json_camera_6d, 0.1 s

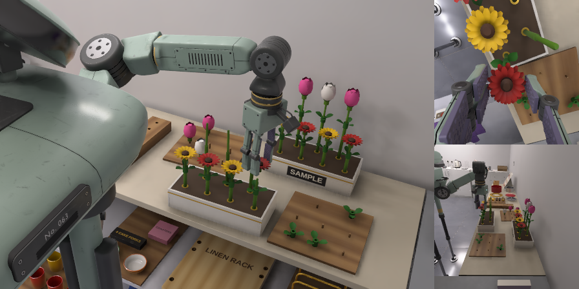R 95 35 1047, -4 83 55, 73 -35 59, 44. Base. Camera 799, 4 -83 -55
{"arm": {"position": [0.095, 0.035, 1.047], "rotation": [-0.683, -0.426, 0.593, 0.729, -0.355, 0.585], "gripper": 0.044}, "base": [0.000, 0.000, 0.000]}

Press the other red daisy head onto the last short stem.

{"arm": {"position": [0.093, 0.042, 1.052], "rotation": [-0.683, -0.426, 0.593, 0.729, -0.354, 0.586], "gripper": 0.042}, "base": [0.000, 0.000, 0.000]}
